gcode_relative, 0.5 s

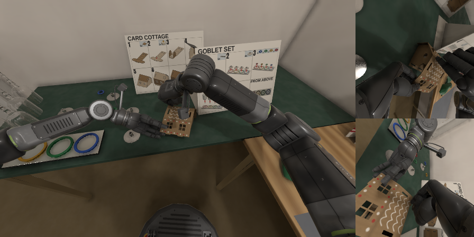R 534 50 121, 40 -13 -91, 23 97 -4, 0, tips 21 44 80, 17 50 125, 6 43 74, -10 40 66, -22 39 59. L 444 76 83, -29 -96 -5, -51 11 85, 0, tips 15 -42 124, 21 -55 125, 3 -53 126, -13 -49 122, -28 -50 109. Base. Head 3 40. Camera 161 6 473, 64 4 -77, 5 -100 -1

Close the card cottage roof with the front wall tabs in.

T1 M100 (index) -0.2 -2.6 -0.6
T2 G91 G1 X6.3 Y-0.3 Z-5.9 A-0.7 B-14.8 C-2.8 S0.0
T2 M100 (ring) 0.7 2.6 -1.4
